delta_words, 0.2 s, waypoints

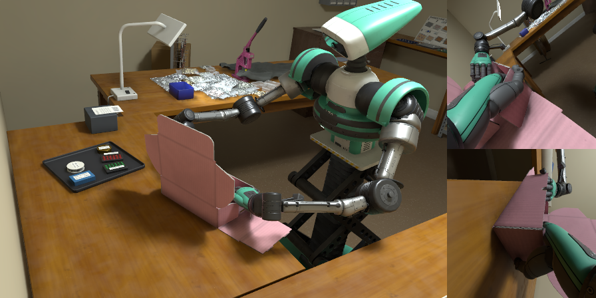R -94 680 1088, -42 74 -53, 75 -5 -66, 20, tips 13 33 122, 21 70 125, 3 68 125, -13 66 122, -28 65 109. L 120 708 967, -11 93 35, 38 37 -85, 0, tips 50 -98 71, 21 -96 125, 10 -97 123, -13 -97 122, -29 -91 109. Base. Camera 1525, 4 46 89, 100 -8 0

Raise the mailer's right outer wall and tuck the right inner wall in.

R left 6 down 5 tipnear 1 tipleft 1 open 2t500499500i500499500m500500500r500502500l500502500 L left 2 down 15 near 3 tipnear 1 tipright 2 open 1t491498498i499501500m502510502r500499500l500499499 B500500500
